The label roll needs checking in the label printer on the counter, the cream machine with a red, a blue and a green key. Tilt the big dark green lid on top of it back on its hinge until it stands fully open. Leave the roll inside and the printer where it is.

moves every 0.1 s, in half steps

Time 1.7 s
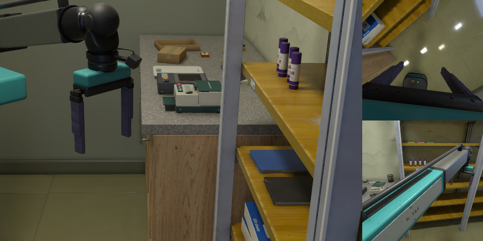C521 R461629543500600500434500425128e443565560

R500500500500500500460
R502500511500498500460
R507500528500496497460
R513500554499494494500
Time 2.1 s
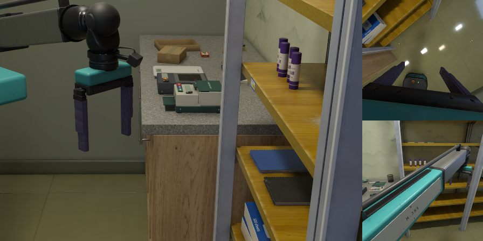C521 R462629547501600500436501423109e443565563

R518498580498492493460
R522498598497490490462
R525498608495488489500
R526500611495488489500
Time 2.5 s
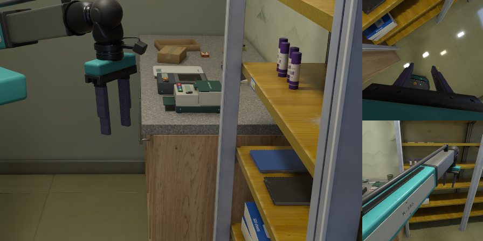C521 R466629568508600497442502418060e442565582

R526498611497488490500
R526498611498486489500
R527500612498486489500
R526500611498488489500
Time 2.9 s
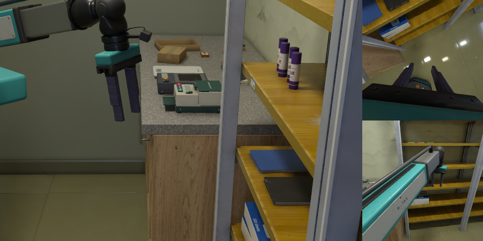C521 R471629592516599496450505413060e440566604

R526498611498488489500
R526498611497488490500
R527500612497488490500
R527500612498486489500
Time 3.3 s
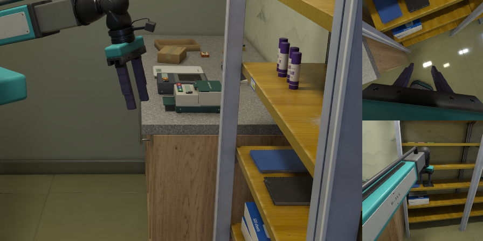C521 R477629616524597495459506409060e438567626

R526500611498486489500
R526498611498488489500
R527498612498488489500
R527500612498486489500
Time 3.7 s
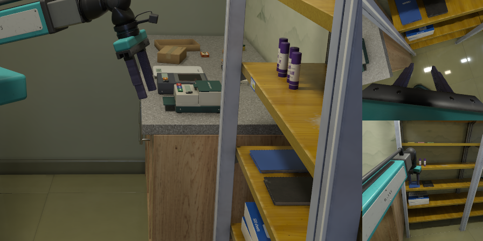C521 R482629639532595495468506406060e436569646

R527500612497486490500
R527500612497488490500
R527500612498488489500
R529500610498488489500
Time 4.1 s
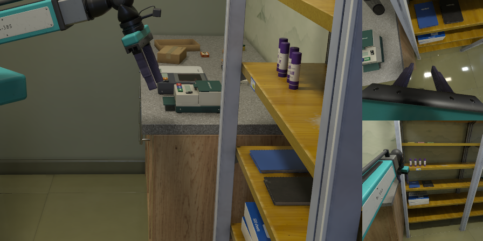C521 R487629663539592496477506403060e436571666

R529500610498486489500
R527502612497486488500
R527502612497486488500
R529502613498488489500
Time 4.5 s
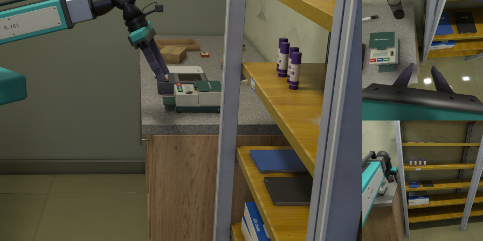C521 R493629687547588498487504401060e436573685

R530502611498488489500
R531502610497486490500
R531502610497486490500
R532504612498486489500
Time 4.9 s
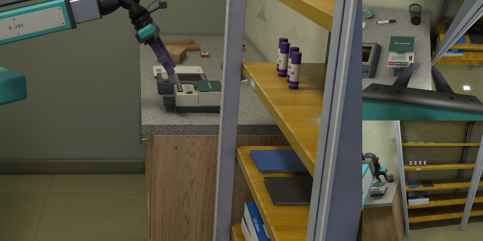C521 R499630711554584500496503400060e438576703

R533506611498488489500
R534508606498488489500
R536510600498488489500
R531512580499488492500
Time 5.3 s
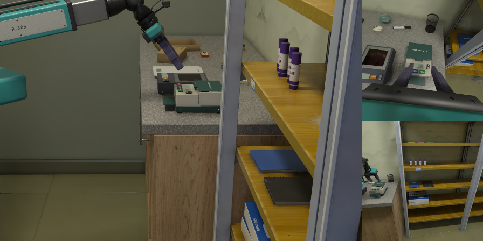C521 R506632733560580503505500400060e441579720

R527514552499492494500
R518510526
R509506509501498498500
hold
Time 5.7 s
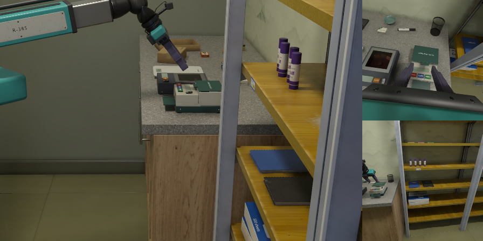C521 R509634738561579505508500400060e444582726

hold
R500500500
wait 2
R501502498
R507512498500500497500
R516526495499500494500
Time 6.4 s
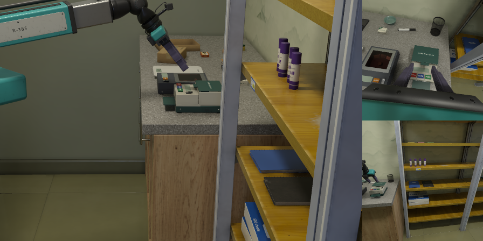C521 R510635738562578505508500400060e444583726

R528542493500500490500
R534554490501500486500
R536556492501500486500
R532548494501500488500
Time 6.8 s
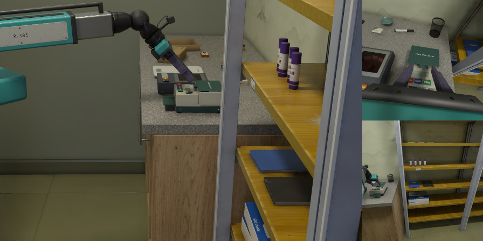C521 R516645737568573505508500400060e445595724

R522534497
R514522498500502497500
R507510500
R502502501500500500500
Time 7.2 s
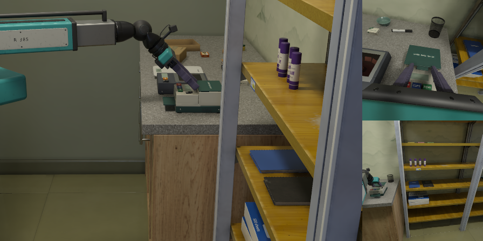C521 R520651736571571505507500400060e447601724

hold
hold
R500500500500500500477
hold
hold
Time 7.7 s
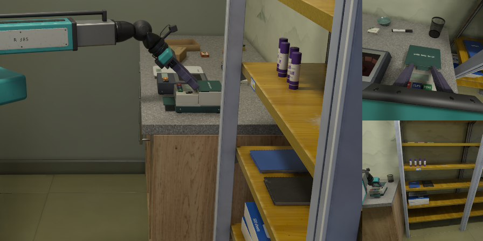C521 R520650736571571505507500400060e447601724

hold
hold
R500500500
hold
R500494500
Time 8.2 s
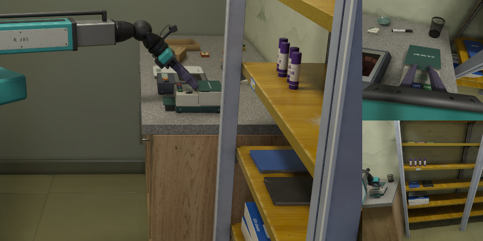C521 R520650736571571505507500400040e447601724

R500486500
R503474500500500503500
R504464501499500504500
R510456500499498504500
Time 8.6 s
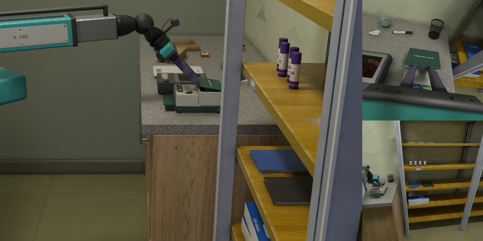C521 R521645736569573505507500400040e449596724

R516454502499498504500
R523452502499500504500
R529454501499500504500
R535458503499500504500
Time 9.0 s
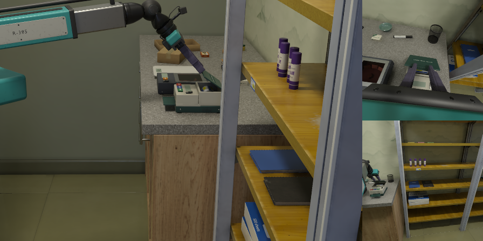C521 R526635737566575505508499400040e455586725

R539460504501500506500
R545466503
R549472504500500503500
R551480505499500504500
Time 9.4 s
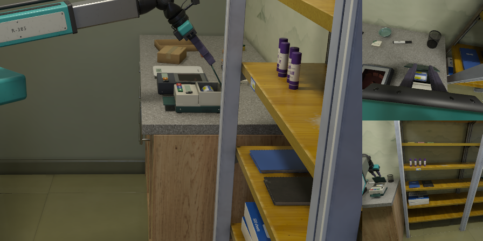C521 R535628737563578504507500400040e466578726

R554484505501498506500
R554490505501498506500
R554496505499500504500
R551500505499500504500
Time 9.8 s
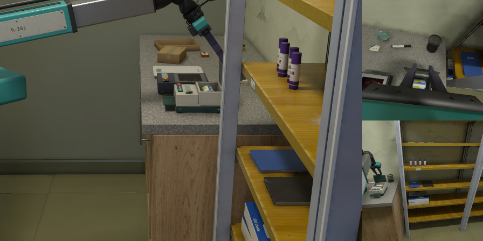C521 R546625738559580504508500400040e479574728

R546504504
R539508504500500503500
R532508504
R522506504
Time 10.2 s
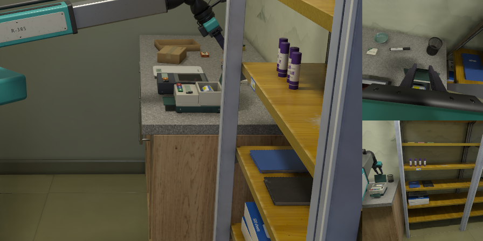C521 R554627739557582504507500400040e489573729

R513504502500500500500
R506502502
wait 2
R500500500500500500540
hold
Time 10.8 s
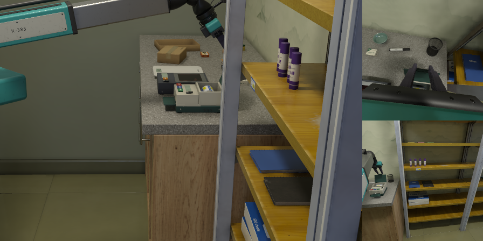C521 R555627739557582504507500400040e491574729

hold
hold
hold
hold
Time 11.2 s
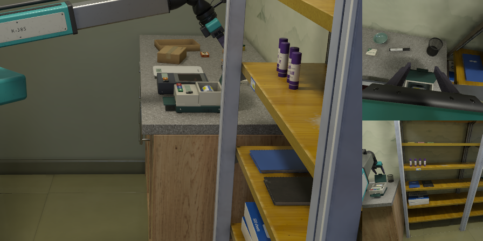C521 R555627739557582504508500400080e491574729

R498498499
R490482500
R477464498
R454444496
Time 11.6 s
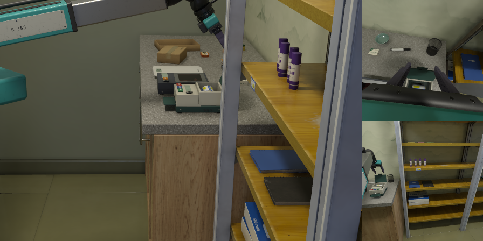C521 R551622739557582504507500400080e489571729

R435434494
R420438494
R418446494
R429462495500500500500
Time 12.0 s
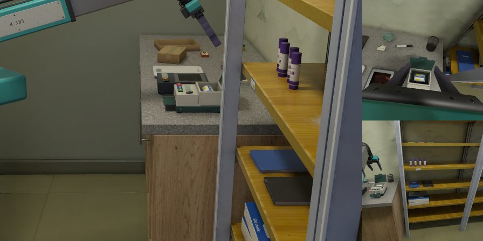C521 R535610737557582504508500400080e474560727

R448476497
R474488498
R493496500
hold
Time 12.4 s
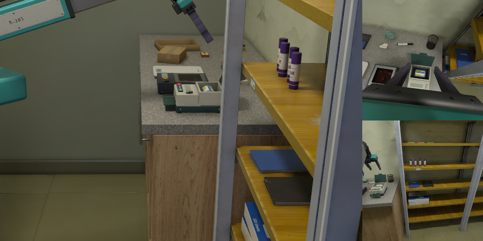C521 R530608737557582504508500400080e467557726

hold
hold
hold
hold
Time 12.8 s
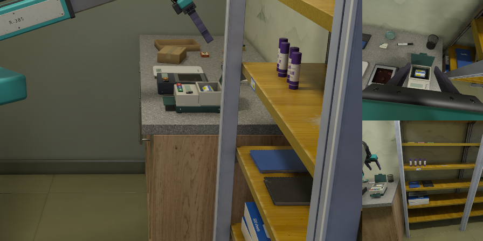C521 R530608737557582504508500400080e467557726

hold
R500500500
hold
hold
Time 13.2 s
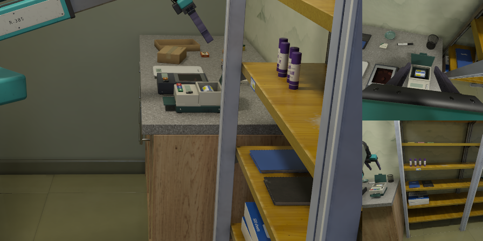C521 R530608737557582504508500400080e467557726

done
